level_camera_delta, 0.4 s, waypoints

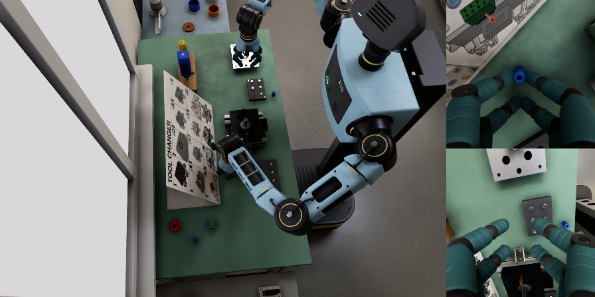R 66 1106 868, 0 100 0, 100 0 -8, 26, tips 19 -21 131, 19 21 131, -19 21 131, -19 -21 131. L 0 1246 470, 0 100 0, 64 0 77, 8, tips 19 11 130, 19 -14 131, -19 -5 130, -19 6 130. Base. Camera 2106, -2 91 41, 100 2 0

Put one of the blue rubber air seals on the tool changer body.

R500500500500500500501t500500500i500501500m500500500r500500500 L500485500500500500492t500493497i500513494m500511494r500489494 B500500500
